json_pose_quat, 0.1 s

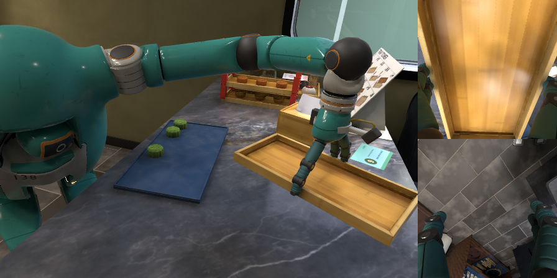R 382 -419 187, 0 0 -100, 0 100 0, 126, tips 0 -75 146, 12 74 147, -12 74 147. L 568 453 140, 0 0 -100, 13 -99 0, 126, tips 0 89 136, 12 -86 139, -12 -86 139. Base. Camera 842 -31 472, -72 52 -46, 57 82 4
{"right": {"position": [0.382, -0.419, 0.187], "rotation": [0.000, 0.000, -1.000, 0.000], "gripper": 0.126, "thumb": [0.000, -0.075, 0.146], "index": [0.012, 0.074, 0.147], "middle": [-0.012, 0.074, 0.147]}, "left": {"position": [0.568, 0.453, 0.140], "rotation": [0.001, -0.998, -0.067, -0.002], "gripper": 0.126, "thumb": [0.000, 0.089, 0.136], "index": [0.012, -0.086, 0.139], "middle": [-0.012, -0.086, 0.139]}, "base": [0.000, 0.000, 0.000]}

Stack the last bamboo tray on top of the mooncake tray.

{"left": {"position": [0.548, 0.441, 0.156], "rotation": [0.002, -0.999, -0.053, -0.001], "thumb": [0.000, 0.058, 0.148], "index": [0.012, -0.061, 0.148], "middle": [-0.012, -0.061, 0.148]}, "base": [0.000, 0.000, -0.001]}
